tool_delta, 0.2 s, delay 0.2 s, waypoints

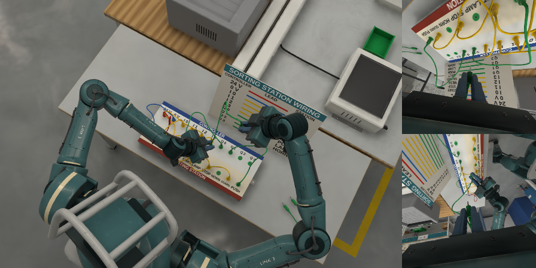R 138 1043 331, -47 84 26, -48 0 -88, 10. L 43 1308 344, 59 77 25, -39 0 92, 11. Base. Camera 1511, 1 96 28, 100 -1 0

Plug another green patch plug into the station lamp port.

R558498562499496498490 L522495476498503496490 B500500500
